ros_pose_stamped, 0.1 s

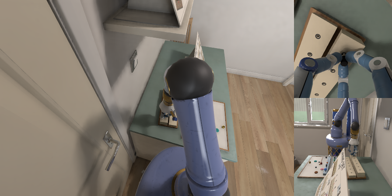R 411 168 83, 0 0 -100, -9 100 0, 9, tips 0 -11 147, 12 7 147, -11 7 146. Base. Camera 11 172 782, 57 17 -80, 28 -96 0
pose: {position: {x: 0.4107, y: 0.1683, z: 0.0830}, orientation: {x: 0.047, y: -0.999, z: -0.001, w: 0.001}}
gripper: {position: 0.0090}
thumb: {thumb_x: 0.0000, thumb_y: -0.0106, thumb_z: 0.1468}
index: {index_x: 0.0118, index_y: 0.0066, index_z: 0.1467}
middle: {middle_x: -0.0113, middle_y: 0.0072, middle_z: 0.1461}
base: {forward: 0.0000, left: 0.0000, turn_left: 0.000}

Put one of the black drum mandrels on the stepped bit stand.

pose: {position: {x: 0.4108, y: 0.1682, z: 0.0826}, orientation: {x: 0.047, y: -0.999, z: -0.001, w: 0.001}}
gripper: {position: 0.0124}
thumb: {thumb_x: 0.0000, thumb_y: -0.0126, thumb_z: 0.1468}
index: {index_x: 0.0138, index_y: 0.0076, index_z: 0.1467}
middle: {middle_x: -0.0133, middle_y: 0.0082, middle_z: 0.1461}
